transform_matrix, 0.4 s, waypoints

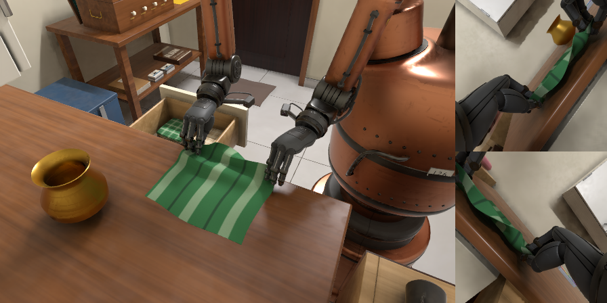R 366 -425 889, 54 5 -84, 84 7 54, 0, tips 12 30 103, 18 40 105, 3 36 104, -11 38 102. L 367 -250 889, 52 -13 -84, -82 22 -54, 0, tips 13 -34 105, 18 -43 106, 3 -42 107, -11 -38 102. Camera 763 -144 1319, -66 -34 -67, -45 89 -1
right matrix: -0.086 0.836 0.542 0.366 0.996 0.068 0.052 -0.425 0.006 0.544 -0.839 0.889; gripper: 0.000; thumb: 0.012 0.030 0.103; index: 0.018 0.040 0.105; middle: 0.003 0.036 0.104; ring: -0.011 0.038 0.102
left matrix: -0.254 -0.815 0.520 0.367 -0.967 0.220 -0.127 -0.250 -0.011 -0.536 -0.844 0.889; gripper: 0.000; thumb: 0.013 -0.034 0.105; index: 0.018 -0.043 0.106; middle: 0.003 -0.042 0.107; ring: -0.011 -0.038 0.102

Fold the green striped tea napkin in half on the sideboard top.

right matrix: -0.085 0.836 0.542 0.365 0.996 0.068 0.052 -0.425 0.006 0.545 -0.839 0.889; gripper: 0.023; thumb: 0.012 0.015 0.105; index: 0.018 0.064 0.106; middle: 0.002 0.063 0.106; ring: -0.012 0.067 0.104
left matrix: -0.254 -0.815 0.520 0.367 -0.967 0.220 -0.128 -0.250 -0.010 -0.536 -0.844 0.889; gripper: 0.020; thumb: 0.013 -0.016 0.104; index: 0.018 -0.062 0.106; middle: 0.003 -0.061 0.106; ring: -0.012 -0.065 0.103
